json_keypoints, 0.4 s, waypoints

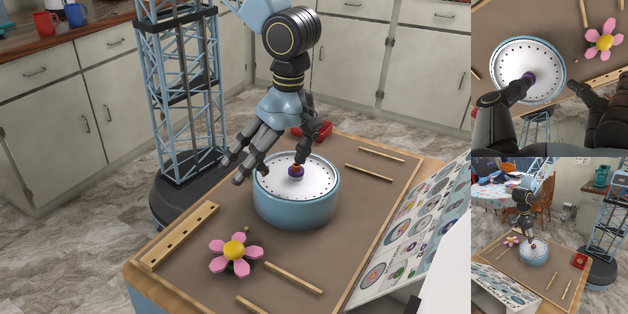R 759 -403 167, -1 -4 -100, -33 -94 4, 68, tips 0 -46 176, 30 125 157, 0 45 178, -30 125 157. Camera 1179 -950 666, -59 57 -58, 71 70 -4
{"arm": {"points": [759.8, -398.8, 287.3, 773.1, -361.9, 165.7, 744.4, -444.7, 169.1], "thumb": [0.0, -46.4, 175.9], "index": [30.3, 124.7, 156.8], "middle": [0.0, 44.7, 178.1], "ring": [-30.3, 124.8, 156.7]}}

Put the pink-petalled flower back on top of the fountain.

{"arm": {"points": [767.4, -476.8, 285.7, 790.5, -433.9, 165.6, 743.5, -520.0, 165.9], "thumb": [0.0, -51.3, 175.9], "index": [30.3, 124.8, 156.7], "middle": [0.0, 49.2, 178.1], "ring": [-30.3, 124.8, 157.3]}}
